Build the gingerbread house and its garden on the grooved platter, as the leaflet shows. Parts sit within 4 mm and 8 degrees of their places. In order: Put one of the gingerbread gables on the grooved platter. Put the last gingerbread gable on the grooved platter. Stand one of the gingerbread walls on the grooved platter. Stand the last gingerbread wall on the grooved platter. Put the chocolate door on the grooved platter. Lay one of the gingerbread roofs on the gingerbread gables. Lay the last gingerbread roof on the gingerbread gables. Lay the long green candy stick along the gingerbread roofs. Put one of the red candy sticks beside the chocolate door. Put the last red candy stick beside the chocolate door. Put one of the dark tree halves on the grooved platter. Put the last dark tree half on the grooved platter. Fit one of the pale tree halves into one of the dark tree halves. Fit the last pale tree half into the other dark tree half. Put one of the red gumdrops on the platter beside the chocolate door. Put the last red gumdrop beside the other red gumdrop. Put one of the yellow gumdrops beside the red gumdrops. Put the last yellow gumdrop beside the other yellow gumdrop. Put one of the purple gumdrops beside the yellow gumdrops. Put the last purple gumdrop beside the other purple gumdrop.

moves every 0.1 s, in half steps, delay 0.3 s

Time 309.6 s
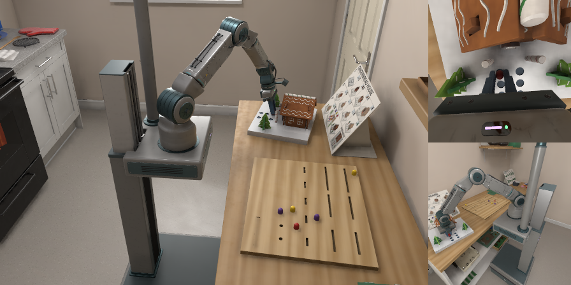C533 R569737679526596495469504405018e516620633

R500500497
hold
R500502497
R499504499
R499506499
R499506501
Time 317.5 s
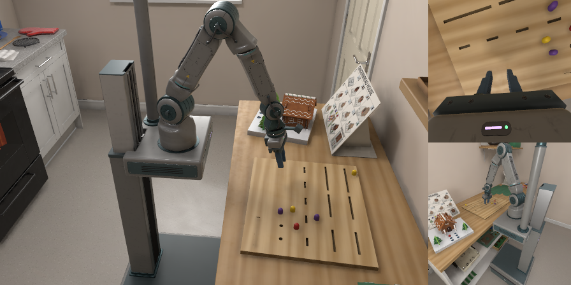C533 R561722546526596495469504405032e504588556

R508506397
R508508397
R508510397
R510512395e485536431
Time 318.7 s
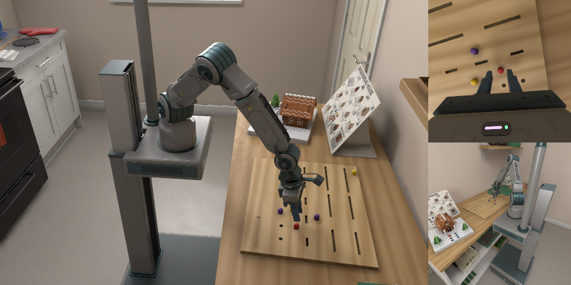C533 R567732487526596495468504405032e500607514

R501518501
hold
hold
R499500501
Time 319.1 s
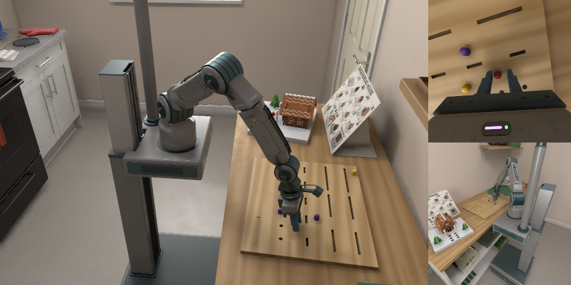C533 R567741486526596495468503405032e505613512

hold
R500500500500500500497
R500500503
R501502507500500500497
R500502508
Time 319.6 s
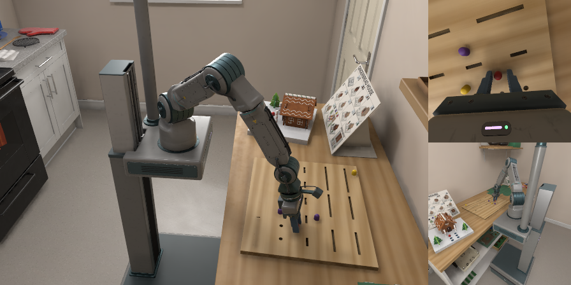C533 R567742486526596494468503405032e506613512

R500500506500500500497
hold
R500500500500500500497
hold
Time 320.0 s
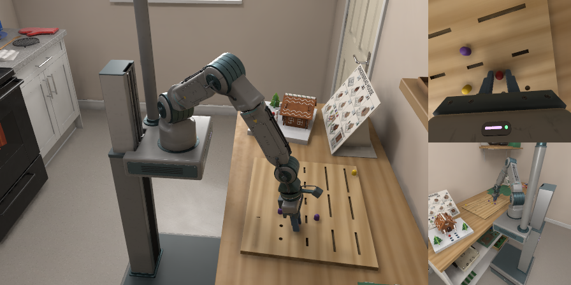C533 R567742487526596494468503405026e506613513

R500500500500500500497
hold
R500500500500500500497
hold
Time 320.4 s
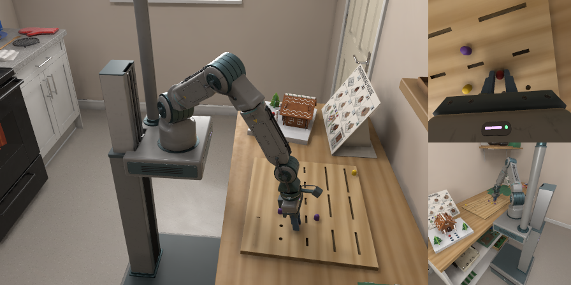C533 R567742487526596494468503405020e506613513

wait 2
R500492503
R499482504e484490498
R499466501
R500456500
R500450511501500499500
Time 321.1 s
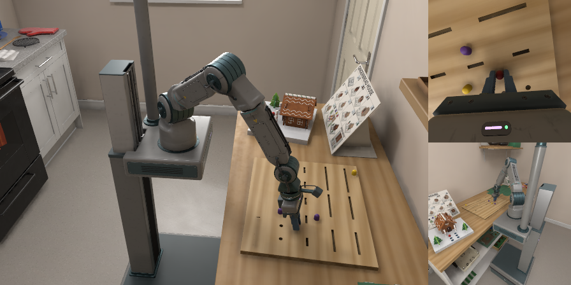C533 R567742487526596494468503405018e506613513

R500450528
R495464558
R496480588
R495490606
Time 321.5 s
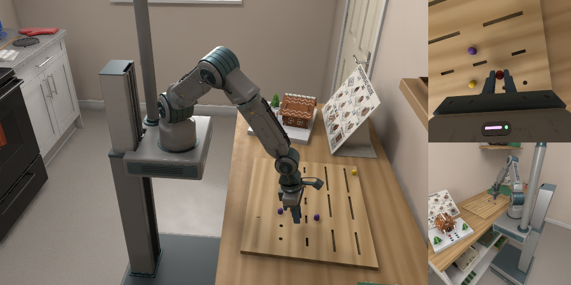C533 R567733489526596495468503405018e501608515

R495492609
R492490609
R490488607
R490488607
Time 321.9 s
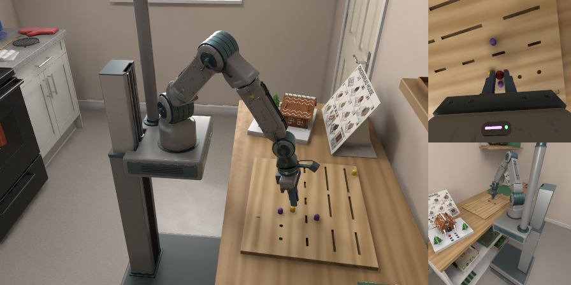C533 R566728504526596495468504405018e502600525

R490490607
R490490607
R489488606
R489488606
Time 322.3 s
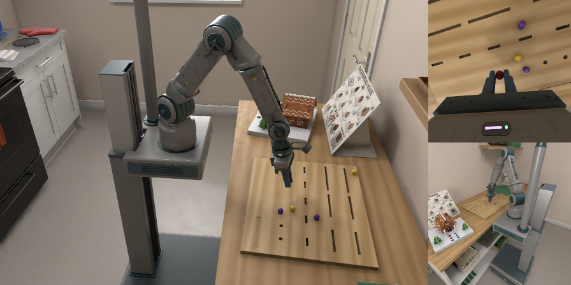C533 R564726527527596495468504405018e505593542

R489488606
R490488607
R492490609
R493490607
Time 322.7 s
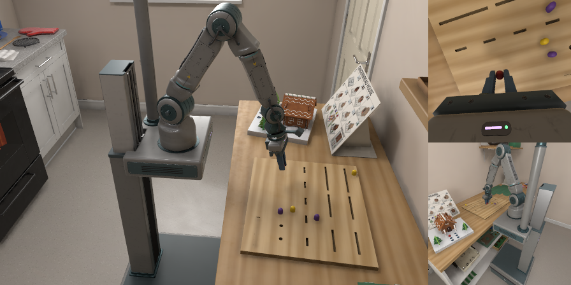C533 R562723549527596495468504405018e506588559

R496488605
R495486603
R493488605e482498551
R492488606
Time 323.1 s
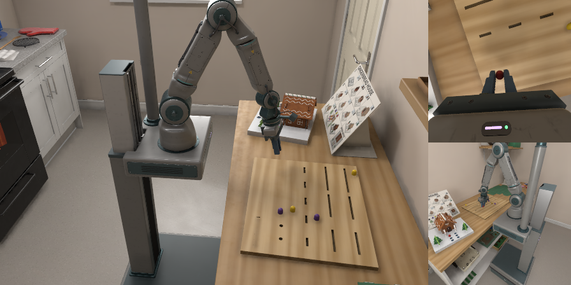C533 R560721571526596495468504405018e504586576

R489488606
R489490606
R492490606
R496488607
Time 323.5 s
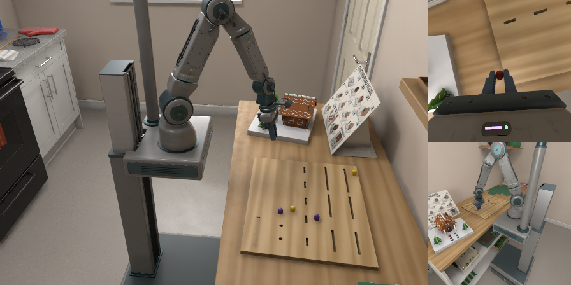C533 R558718593526596495468503405018e500585587

R496486610
R495486609
R496488605
R502494602
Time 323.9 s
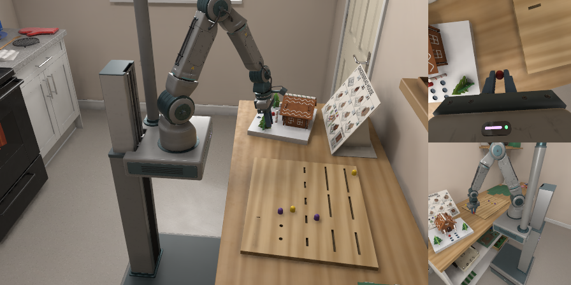C533 R556716615526596495468503405018e498586597

R510498602
R522500602e525530546
R530502599
R534510592
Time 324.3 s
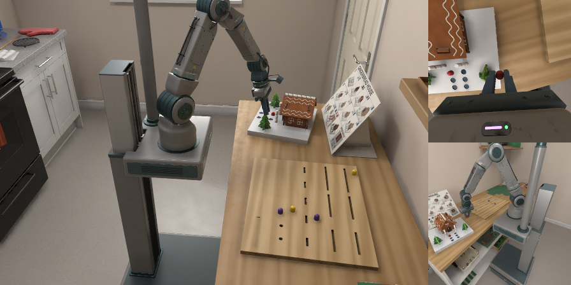C533 R555714637526596495468503405018e497589606

R533522582
R528546560
R518570536
R508580517
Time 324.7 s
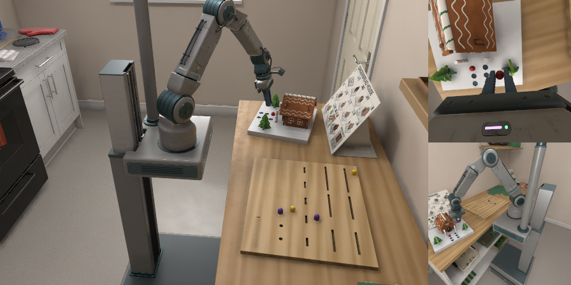C533 R561714658526596494468503405018e503596616

R501574507
R501560501
R503546500
R501530501
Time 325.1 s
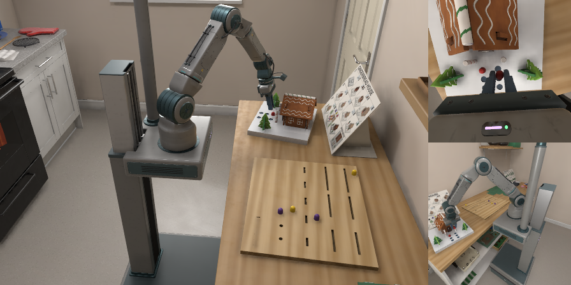C533 R565727667526596494468503405018e509607626

R500518500
R500508500
hold
hold
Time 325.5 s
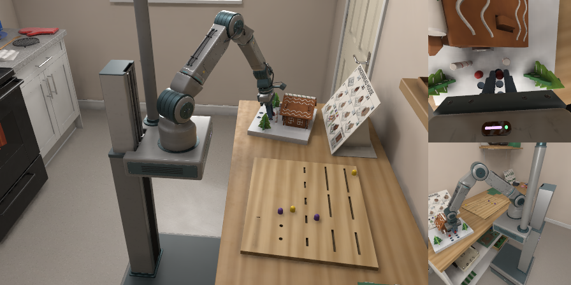C533 R565737667526596495468503405018e511613631

hold
R500500500
R503502503
hold
R503502503
hold
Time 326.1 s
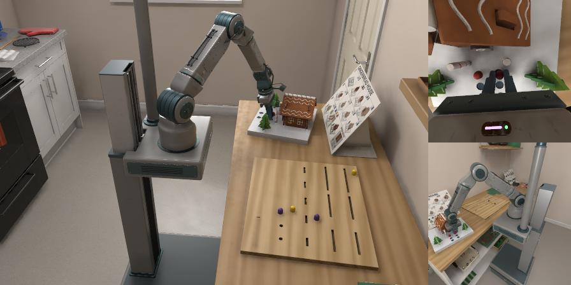C533 R565739667526596495468504405018e512613631

hold
hold
hold
R500500500
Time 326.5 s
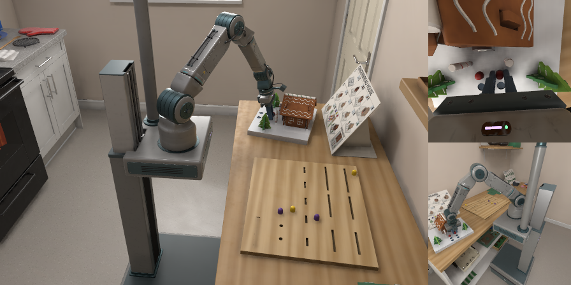C533 R565739668526596495468504405018e512614631

R500502500
hold
R500504500
hold
R501504499
R503502500
hold
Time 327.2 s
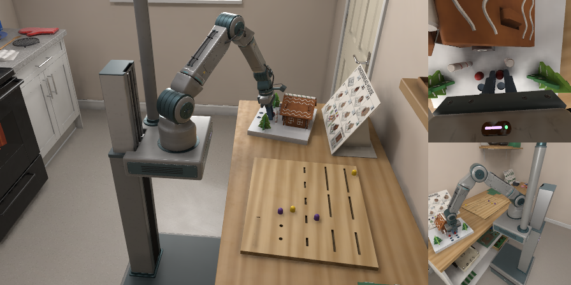C533 R565740668526596495468504405018e512614632

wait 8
R499500501
hold
R499502501
R499504501
R499506499
hold
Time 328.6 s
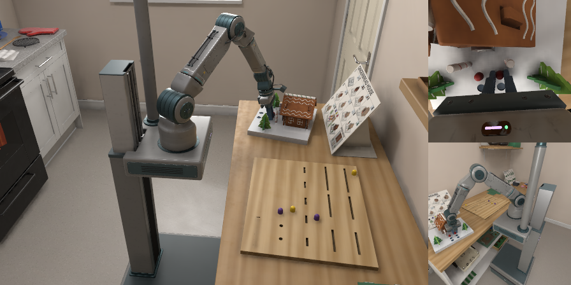C533 R566740668526596495468503405018e512615632

R500500500
hold
hold
hold
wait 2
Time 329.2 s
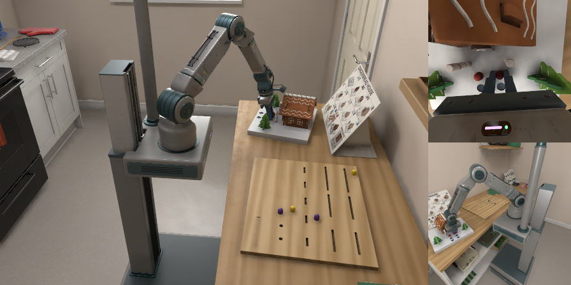C533 R565741668526596495468504405018e512615632

R500500500500500500514
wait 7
R500492500500500500506
R501482499
R500466500
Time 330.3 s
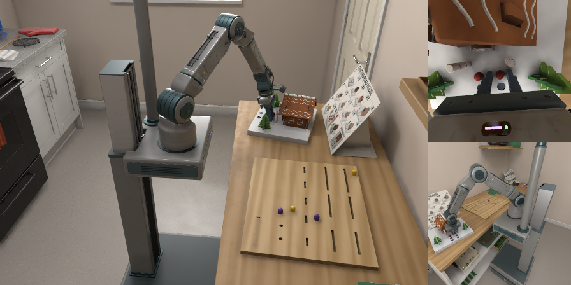C533 R565741668526596495468503405031e512615632

R500454500
R497440500
R494428494
R490420484
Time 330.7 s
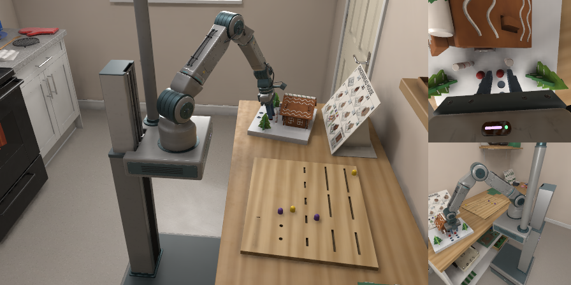C533 R566736668526596495468504405033e512613631

R488420470
R477440445
R470464420
R468484408
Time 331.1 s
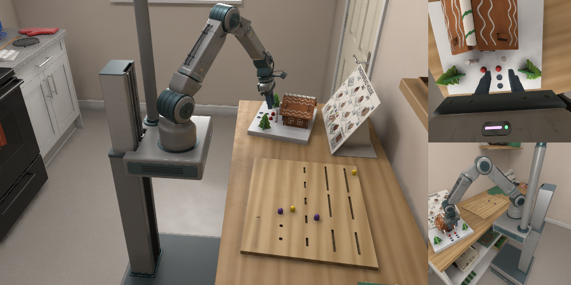C533 R564721666526596495468504405037e507604625

R477494408
R492500409500500503500
R514504411
R538510416501500504500
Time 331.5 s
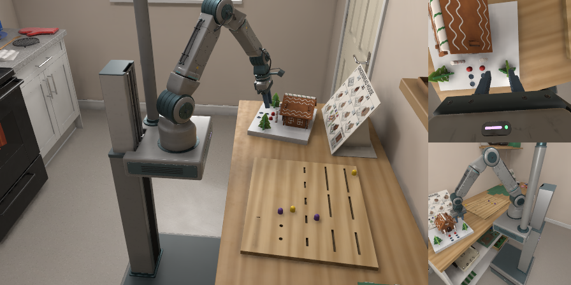C533 R559714650527596495468504405037e501594614

R556514423501500507500
R569516424501500507500
R572514424503500506500
R573512426503500506500
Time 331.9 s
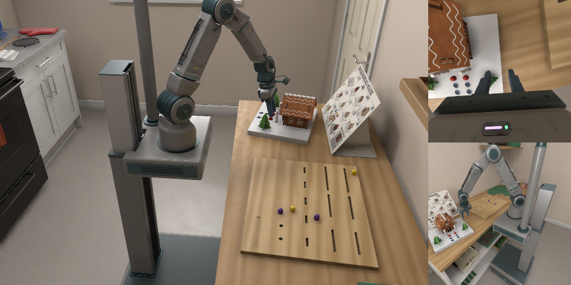C533 R563715632524597496468504405037e502590605

R576508426503500506500
R580508427503500506500
R581510426501500504500
R579510426501500504500
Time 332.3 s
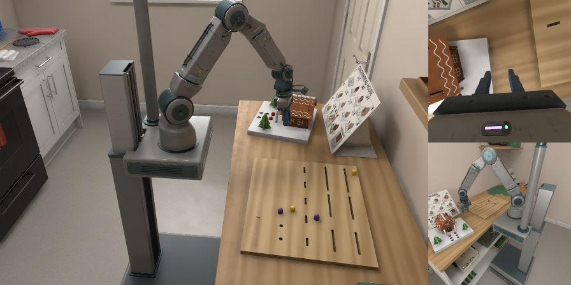C533 R578718617520598497468504405037e513594596

R574512424503500506500
R576512423503500506500e552544444
R576514420503500506500
R577514422503500506500
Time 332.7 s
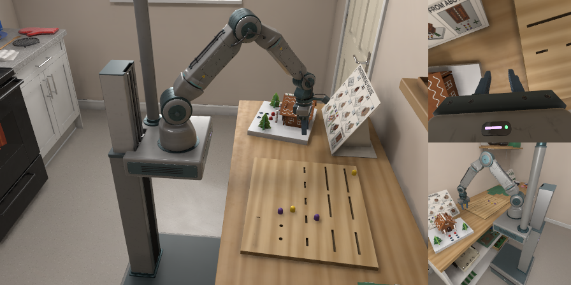C533 R595720602516599499468504405037e524600587

R574514424501500504500
R573512426501500504500
R572512424503500506500
R569512424503500506500
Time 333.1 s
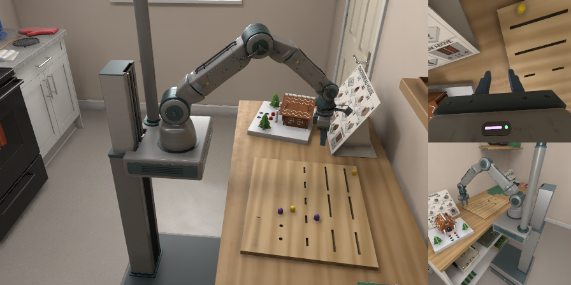C533 R611723586511599501468504405037e535610575

R566516424501500504500
R562520434501500504500
R554528444501500504500
R537540464
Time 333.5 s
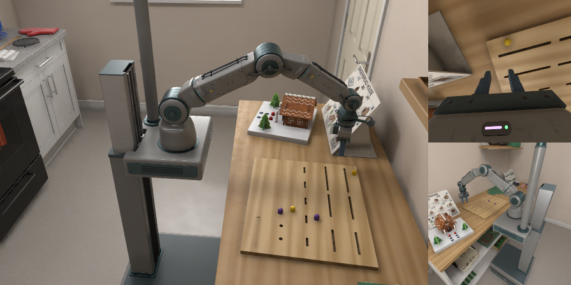C533 R625725570506600502468504405037e544624567

R519550482
R506552494
R503546500
R501532501
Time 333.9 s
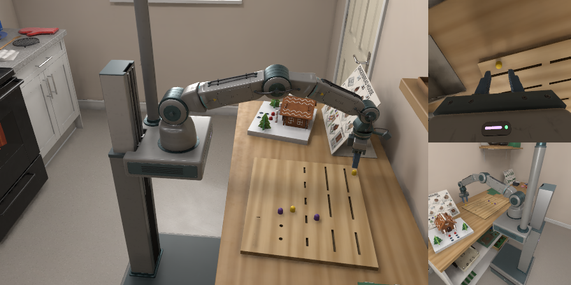C533 R635732561504600503468504405037e551642562

R500520503
hold
R500504500
hold
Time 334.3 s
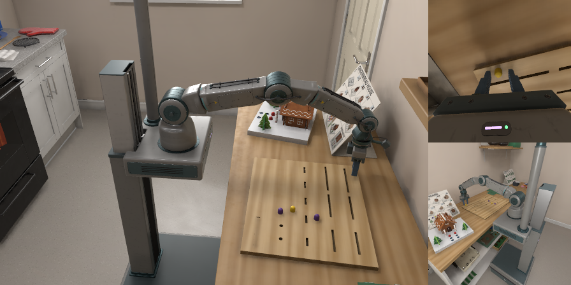C533 R636740560504600503468504405037e553648562

hold
R501502501500500500497
R501506504
R501508504
R500504503500500500497
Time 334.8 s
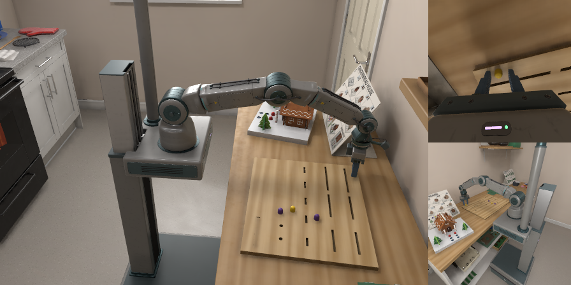C533 R636741560504600503468504405037e553649562

hold
R500500500500500500497
hold
R500500500500500500497
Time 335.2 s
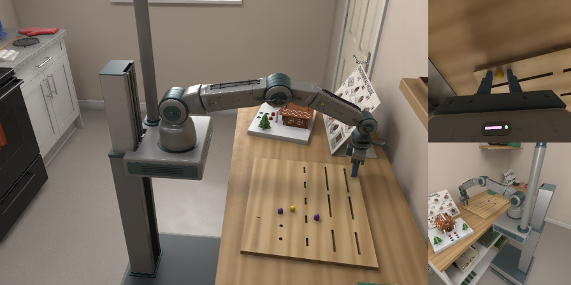C533 R636743561504600503468504405031e554650563

hold
R500498500500500500497
hold
R500500500500500500497
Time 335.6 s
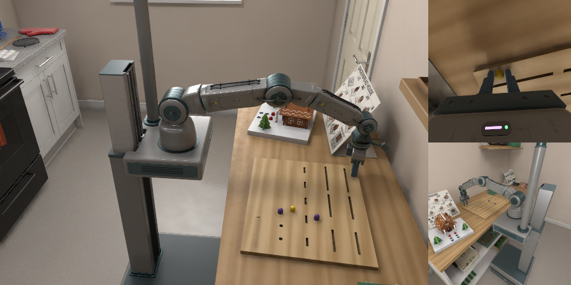C533 R636743561504600503468504405025e554650563

hold
R500500500500500500497
hold
hold
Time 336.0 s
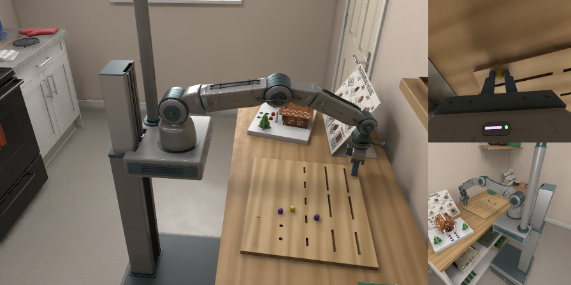C533 R636743561504600503468504405019e554650563

R500492500
R500482500
R501466501
R500456503
R493450510
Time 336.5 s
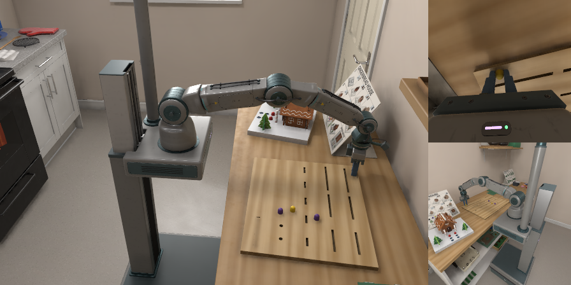C533 R636742561504600503468504405018e554650563

R480450520
R457460542
R440472562
R429480570
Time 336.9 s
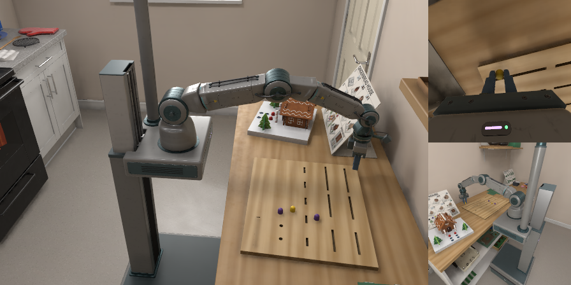C533 R636734562504600503468504405018e552645563

R424484571e462424524
R424488574
R424490577
R424486577
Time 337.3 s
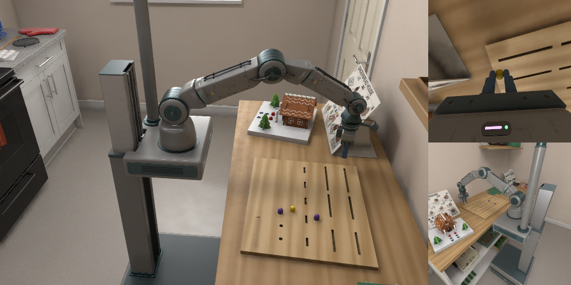C533 R624728573504600503468504405018e546627568

R426480573500502503500
R424482569
R424488569
R421492568
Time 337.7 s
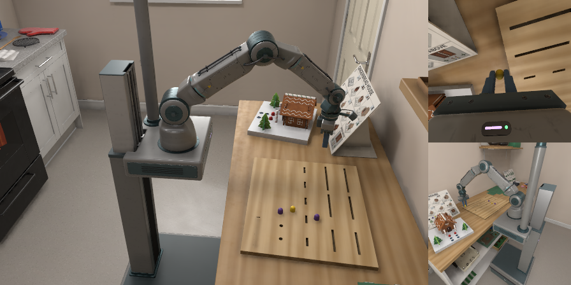C533 R608725588504600503468504405018e538614574

R420492567
R420488570
R421484574
R423482573
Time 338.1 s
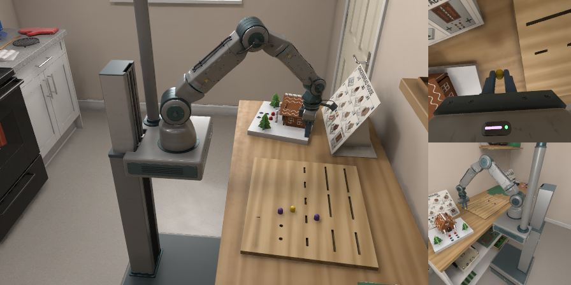C533 R592722603504600502467503406018e529605581

R424484571
R424482571
R424480574
R424482577
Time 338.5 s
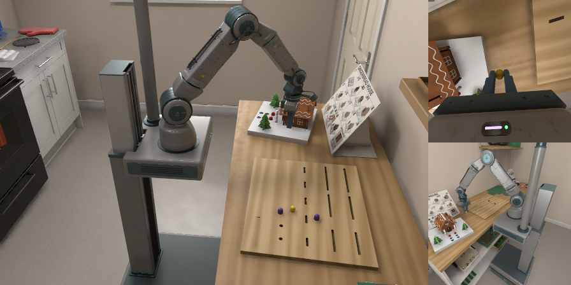C533 R576719617504600502467504406018e520598589

R428486578
R443492581
R461494583
R482498587
